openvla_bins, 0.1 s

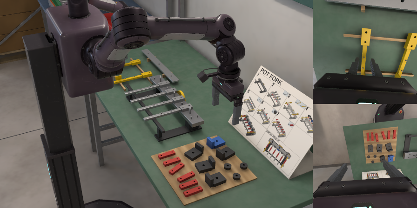R 222 22 1266, 2 84 55, -40 -49 77, 110. L -185 -279 2274, 3 84 54, 41 48 -77, 34. Base. Camera 1084, -3 -84 -55

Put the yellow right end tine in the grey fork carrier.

128 128 128 128 128 128 255 128 129 129 128 128 128 78 128 128 128
